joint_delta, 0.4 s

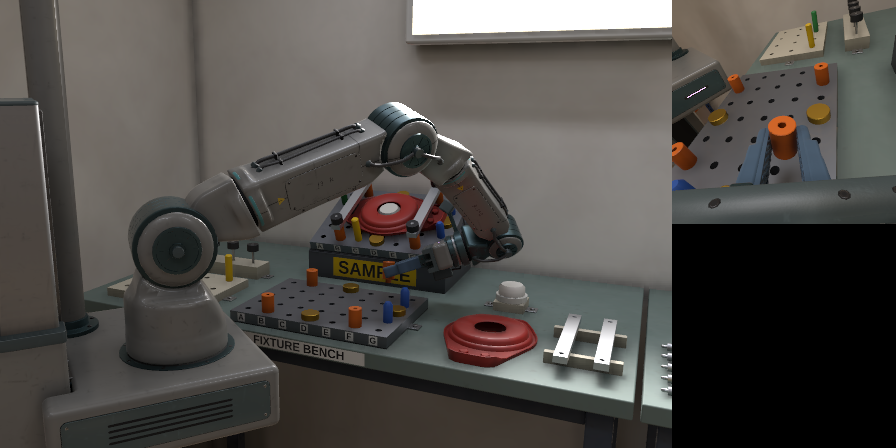R joints 6 65 19 70 26 103 48, 521 160 82, -79 51 -34, 59 79 -18, 23. Torso joints 499. Base. Camera -140 -925 455, 44 87 -22, 90 -45 0

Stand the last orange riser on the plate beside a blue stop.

R481552498433503508510477 B500500500
